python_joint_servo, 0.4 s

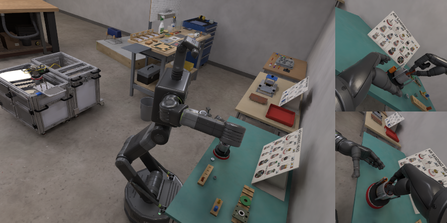R joints 100 24 -122 125 -154 49 -89, 377 25 947, 12 11 -99, 73 66 16, 0, tips 15 41 124, 16 53 126, 6 45 62, -11 43 56, -22 42 51. L joints -20 13 1 112 95 -38 3, 362 112 903, 19 -98 -9, -98 -19 0, 96, tips 15 12 123, 21 -106 124, 4 -106 125, -13 -107 122, -28 -104 102. Torso joints 345. Base. Camera 105 -1127 1840, -9 82 -56, 97 21 14
right.servo_j([1.745, 0.423, -2.121, 2.180, -2.681, 0.856, -1.559])
right.gripper.move(0.000)
right.move_thumb(0.015, 0.041, 0.124)
right.move_index(0.016, 0.053, 0.126)
right.move_middle(0.006, 0.045, 0.062)
right.move_ring(-0.011, 0.043, 0.056)
right.move_little(-0.022, 0.042, 0.051)
left.servo_j([-0.349, 0.234, 0.020, 1.951, 1.666, -0.666, 0.057])
left.gripper.move(0.096)
left.move_thumb(0.015, 0.012, 0.123)
left.move_index(0.021, -0.106, 0.124)
left.move_middle(0.004, -0.106, 0.125)
left.move_ring(-0.013, -0.107, 0.122)
left.move_little(-0.028, -0.104, 0.102)
torso.move(0.345)
base.move(0.000, 0.000, 0.000)

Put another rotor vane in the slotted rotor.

right.servo_j([1.715, 0.457, -2.097, 2.158, -2.647, 0.810, -1.591])
right.move_thumb(0.017, 0.060, 0.116)
right.move_index(0.021, 0.031, 0.115)
right.move_little(-0.021, 0.041, 0.051)
left.servo_j([-0.349, 0.231, 0.019, 1.944, 1.671, -0.668, 0.047])
torso.move(0.347)
